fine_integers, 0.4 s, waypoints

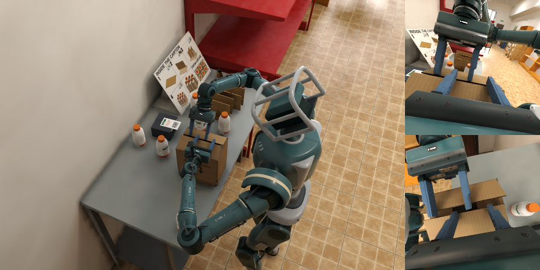R 424 -29 1129, -3 55 -84, 100 5 0, 66. L 381 -7 1138, 5 -98 -17, -100 -5 0, 66. Base. Camera -14 929 2432, 25 -58 -78, -92 -39 -1
42443,-2864,112948,-18433,-19315,-5488,6551,38090,-736,113807,13748,-13121,11545,6619,0,0,0

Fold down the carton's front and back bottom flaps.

42527,-2933,111823,-18115,-18981,-5944,6555,38297,-1162,112586,13601,-12967,11658,6607,-56,20,1
